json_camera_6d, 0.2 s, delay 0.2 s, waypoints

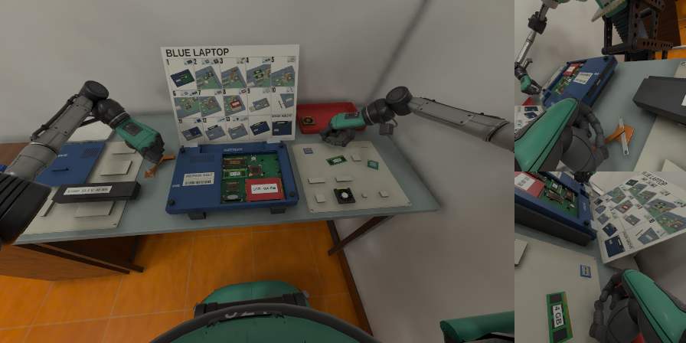R 264 -98 645, -6 58 81, -91 -37 19, 6, tips 17 32 106, 18 61 108, 7 44 65, -10 41 58, -21 41 53. L -329 -30 580, 7 63 78, -90 -30 33, 0, tips 18 -39 106, 19 -51 108, 7 -44 68, -10 -41 60, -22 -41 55. Base. Head -6 46. Camera 454, 1 -60 -80
{"right": {"position": [0.264, -0.098, 0.645], "rotation": [-0.413, 0.724, -0.552, -0.909, -0.371, 0.193], "gripper": 0.006, "thumb": [0.017, 0.032, 0.106], "index": [0.018, 0.061, 0.108], "middle": [0.007, 0.044, 0.065], "ring": [-0.010, 0.041, 0.058], "little": [-0.021, 0.041, 0.053]}, "left": {"position": [-0.329, -0.030, 0.580], "rotation": [-0.439, 0.719, -0.539, -0.896, -0.303, 0.325], "gripper": 0.000, "thumb": [0.018, -0.039, 0.106], "index": [0.019, -0.051, 0.108], "middle": [0.007, -0.044, 0.068], "ring": [-0.010, -0.041, 0.060], "little": [-0.022, -0.041, 0.055]}, "base": [0.000, 0.000, 0.000], "head": [-0.100, 0.798]}

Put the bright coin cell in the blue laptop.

{"right": {"position": [0.237, -0.101, 0.626], "rotation": [-0.421, 0.714, -0.560, -0.904, -0.380, 0.195], "gripper": 0.000, "thumb": [0.018, 0.040, 0.102], "index": [0.019, 0.053, 0.104], "middle": [0.007, 0.045, 0.063], "ring": [-0.010, 0.042, 0.056], "little": [-0.021, 0.042, 0.051]}, "left": {"position": [-0.328, -0.030, 0.580], "rotation": [-0.439, 0.719, -0.539, -0.896, -0.303, 0.325], "gripper": 0.000, "thumb": [0.018, -0.041, 0.105], "index": [0.020, -0.050, 0.106], "middle": [0.007, -0.044, 0.068], "ring": [-0.010, -0.042, 0.060], "little": [-0.021, -0.041, 0.054]}, "base": [0.000, 0.000, 0.000], "head": [-0.100, 0.798]}
